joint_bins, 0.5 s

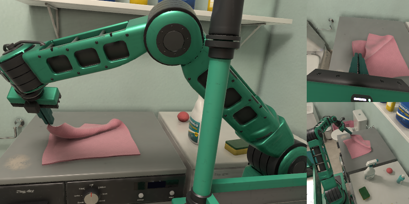R joints -99 44 -27 75 41 54 50, 569 595 961, 64 -8 -76, -13 -99 0, 3. Camera -219 408 1266, 94 -21 -28, -20 -98 7

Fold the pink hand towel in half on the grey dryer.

111 136 129 137 146 121 142 2
